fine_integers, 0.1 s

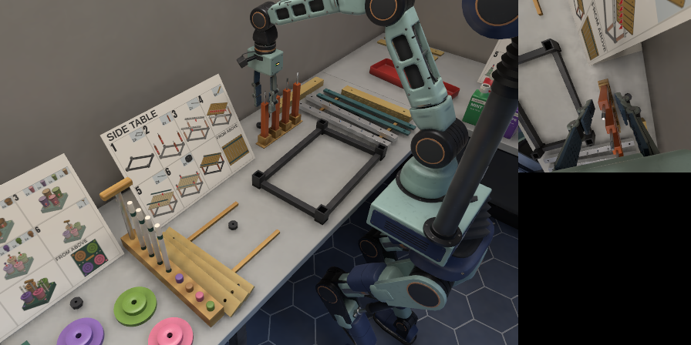R 567 52 165, -1 0 -100, 100 0 -1, 48. Base. Camera -172 908 880, 49 -55 -67, -75 -67 0
56692,5209,16516,-22138,-22198,56,4787,0,0,0

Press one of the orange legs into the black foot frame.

56628,5260,14327,-22148,-22209,22,4787,1,0,0
